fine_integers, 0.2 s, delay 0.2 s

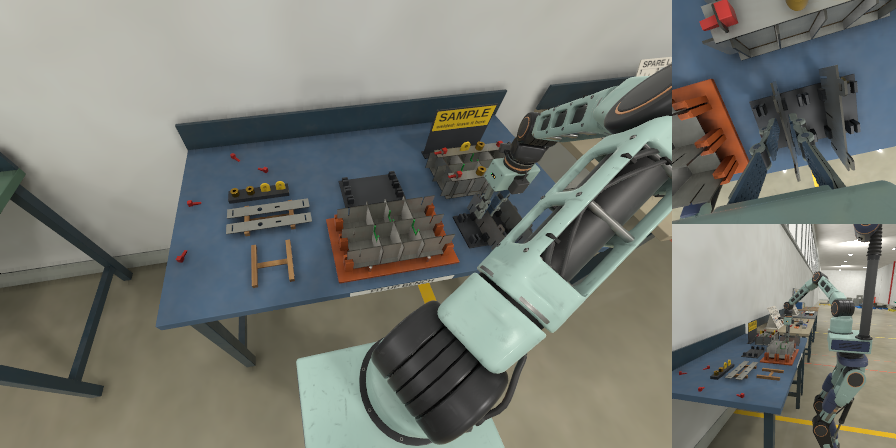R 424 -417 71, 0 0 -100, -1 -100 0, 20. Base. Camera -8 120 729, 58 -12 -81, -20 -98 0
42441,-41676,7100,31400,-176,22,1997,0,0,0

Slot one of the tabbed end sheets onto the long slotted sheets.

42424,-41692,7211,31404,-172,18,1,-19,6,0
